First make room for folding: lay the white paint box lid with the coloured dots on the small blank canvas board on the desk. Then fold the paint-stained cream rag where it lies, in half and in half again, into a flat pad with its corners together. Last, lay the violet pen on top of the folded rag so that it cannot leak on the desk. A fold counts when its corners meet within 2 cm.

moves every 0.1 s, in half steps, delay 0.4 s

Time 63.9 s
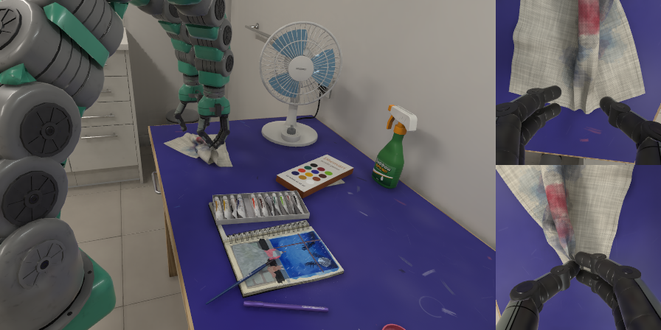C529 R487603468500600500592500540000t500493646i512504647m488504646e470490425 L466606503501600500410501457044t500534646i512472647m488472647e430496468

L499496502t500499500i500499500
L497496501500502500500
hold
L499498502500502500500
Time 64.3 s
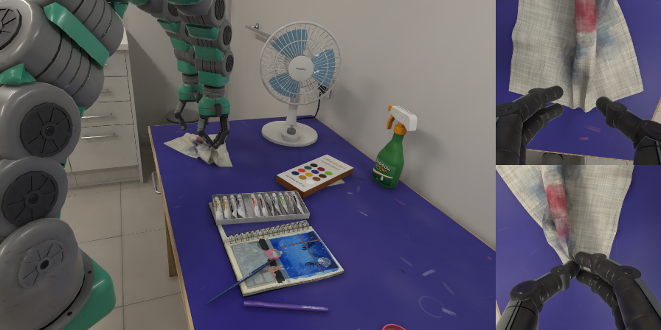C529 R487603468500600500592500540000t500493646i512504647m488504646e470490425 L466605504501600500409501459038t500529645i512474647m488474647e430496469

hold
hold
hold
hold
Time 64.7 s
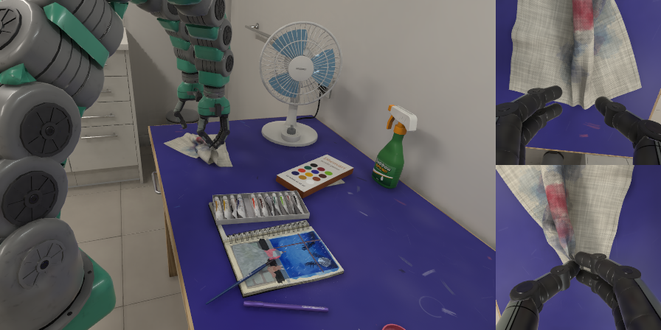C529 R487603468500600500592500540000t500493646i512504647m488504646e470490425 L465604504501600500409501460038t500528645i512473647m488473647e429495469

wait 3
L501518506500504500500t500503500i500497500m500497500
L503536509500508500500
L503544507
L502540504
L502532501
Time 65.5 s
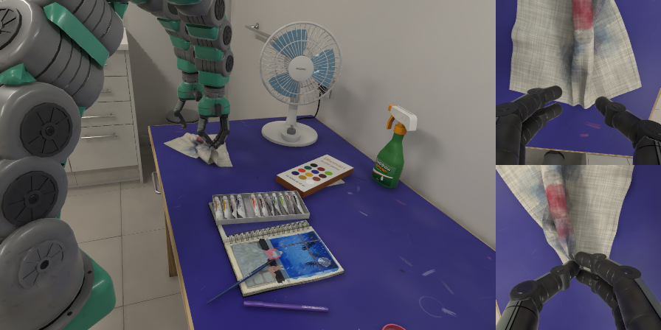C529 R487603468500600500592500540000t500493646i512504647m488504646e470490425 L465605504501600500408501461038t500528645i512473647m488473647e429495469

L500522500
L500512500
L500504500
Lm500499500
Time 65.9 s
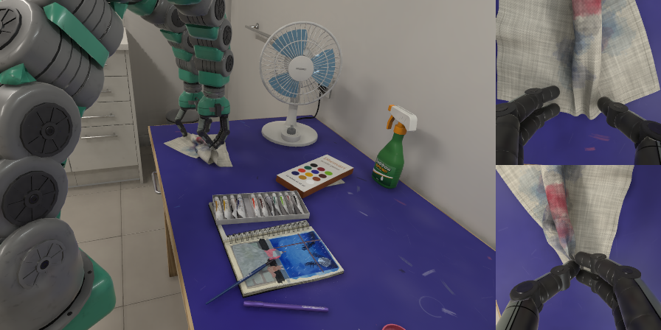C529 R487603468500600500592500540000t500493646i512504647m488504646e470490425 L466614506500600500407500463043t500531645i512470647m488471647e431502471

hold
Lt500498500i500502500m500502500
Lt500495500i500505500m500504500
L500506500
Lt500495500i500505500m500505500
Lt500496500i500505500m500504500
Lt500496500m500504500
